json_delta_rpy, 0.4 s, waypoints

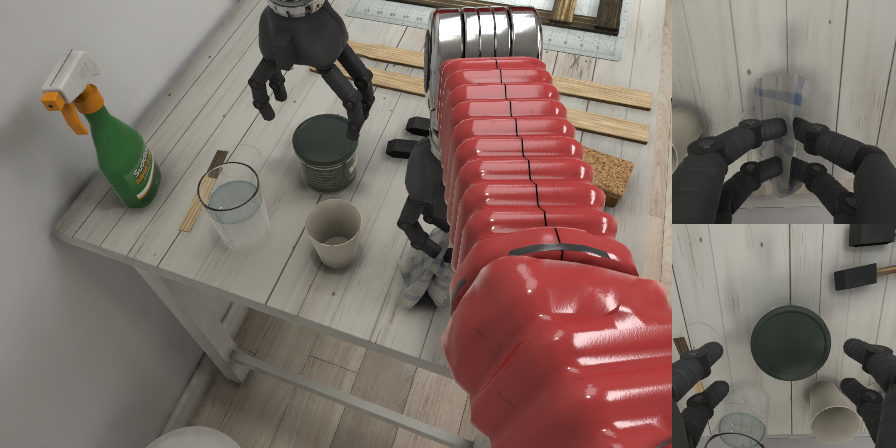R 728 -217 123, 0 0 -100, -100 0 0, 97, tips 18 -57 147, 18 56 147, -18 57 147, -18 -57 147. L 528 -110 85, -1 0 -100, -100 5 1, 0, tips 19 9 144, 18 -5 143, -18 -7 143, -18 7 144. Camera 495 198 561, 27 -50 -82, -93 -37 -8

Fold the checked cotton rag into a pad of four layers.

{"right": {"position": {"x": 0.0, "y": 0.0, "z": -0.1}, "thumb": {"thumb_x": 0.0, "thumb_y": -0.2, "thumb_z": 0.0}, "index": {"index_x": 0.0, "index_y": 0.4, "index_z": -0.1}, "middle": {"middle_x": 0.0, "middle_y": 0.4, "middle_z": -0.1}, "ring": {"ring_x": 0.0, "ring_y": -0.3, "ring_z": 0.0}}, "left": {"position": {"x": -2.8, "y": -0.3, "z": -7.0}, "rotation": {"roll": 0.5, "pitch": 14.8, "yaw": 0.1}, "thumb": {"thumb_x": -0.1, "thumb_y": -27.2, "thumb_z": -17.3}, "index": {"index_x": 0.0, "index_y": 34.7, "index_z": -25.5}, "middle": {"middle_x": 0.0, "middle_y": 35.7, "middle_z": -26.6}, "ring": {"ring_x": 0.0, "ring_y": -37.0, "ring_z": -28.0}}}
